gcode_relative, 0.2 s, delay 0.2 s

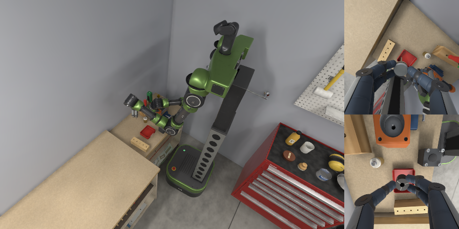R 469 92 904, -1 -1 -100, -100 3 1, 20, tips 0 -20 145, 12 17 147, -12 18 146. L 523 231 1059, 0 0 -100, 39 -92 0, 23, tips 0 20 145, 12 -19 146, -12 -20 146. Base. Camera -116 1002 2218, 25 -60 -76, -88 -47 8

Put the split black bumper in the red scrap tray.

T1 G91 G1 X-0.5 Y11.0 Z-28.1 A0.0 B0.0 C0.0 S5.6
T2 G91 G1 X-0.1 Y0.4 Z0.0 A0.0 B0.0 C0.0 S7.6
